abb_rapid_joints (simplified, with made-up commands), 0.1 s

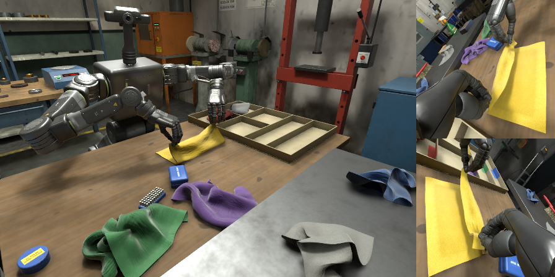R joints 78 49 -58 121 72 -68 17, 476 -97 879, 7 8 -99, 64 76 11, 0, tips 17 51 120, 23 56 126, 3 56 126, -13 50 122, -27 52 110. L joints 101 58 -82 121 84 -55 15, 475 126 899, 6 -8 -99, -64 77 -11, 0, tips 15 -51 120, 19 -56 125, 4 -54 124, -13 -51 122, -28 -53 109. Torso joints 171. Base. Camera 1161 -597 1272, -64 65 -42, 72 70 -2
T_ROB_R: MoveAbsJ [77.8,48.8,-58.3,120.9,71.9,-68.0,17.1], v10, fine, tool0;
T_ROB_R: g_MoveTo 0.0;
T_ROB_R: Set_thumb [16.7,50.9,120.2];
T_ROB_R: Set_index [22.6,55.9,125.7];
T_ROB_R: Set_middle [3.2,56.1,125.9];
T_ROB_R: Set_ring [-12.9,50.1,121.7];
T_ROB_R: Set_little [-27.2,51.7,109.6];
T_ROB_L: MoveAbsJ [100.6,58.0,-82.1,120.7,84.0,-54.9,15.4], v10, fine, tool0;
T_ROB_L: g_MoveTo 0.0;
T_ROB_L: Set_thumb [14.7,-50.6,119.9];
T_ROB_L: Set_index [19.5,-56.5,125.0];
T_ROB_L: Set_middle [3.5,-54.3,124.5];
T_ROB_L: Set_ring [-12.7,-51.3,121.9];
T_ROB_L: Set_little [-27.8,-53.0,109.4];
Set_torso [171.3];
Set_base [0.0,0.0,0.0];

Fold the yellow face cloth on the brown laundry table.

T_ROB_R: MoveAbsJ [76.5,49.7,-58.5,123.2,70.7,-67.5,18.4], v100, fine, tool0;
T_ROB_R: Set_thumb [18.9,68.9,110.1];
T_ROB_R: Set_index [19.9,39.0,118.5];
T_ROB_R: Set_middle [4.3,46.4,121.0];
T_ROB_R: Set_little [-27.1,51.7,109.6];
T_ROB_L: MoveAbsJ [99.6,59.2,-82.4,123.5,81.9,-54.3,17.3], v150, fine, tool0;
T_ROB_L: Set_thumb [18.3,-67.6,110.7];
T_ROB_L: Set_index [19.5,-40.8,118.0];
T_ROB_L: Set_middle [4.3,-48.1,121.3];
T_ROB_L: Set_ring [-12.7,-51.6,122.0];
Set_base [-0.1,0.0,0.0];
